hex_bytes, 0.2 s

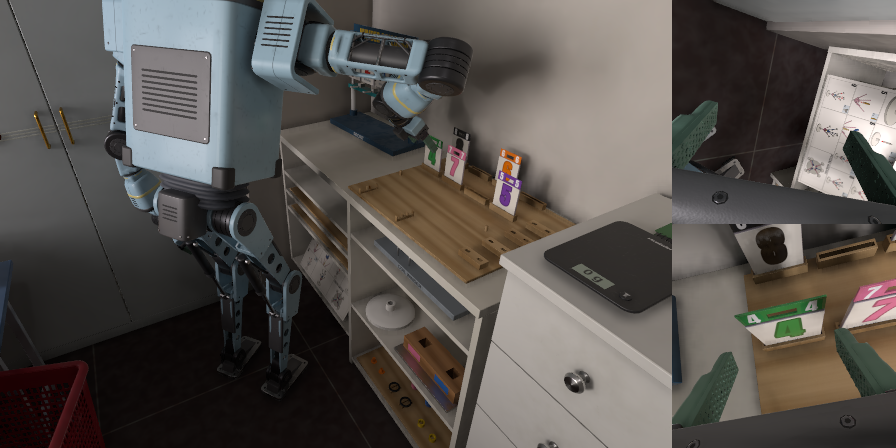R 252 540 1269, 56 76 31, 48 0 -88, 85. L -533 994 1411, 45 80 39, 72 -58 37, 110. Base. Camera 1435, -1 55 84, 100 3 0

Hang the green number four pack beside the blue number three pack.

7E28328A480080F8073A5800800800800800800000800800800
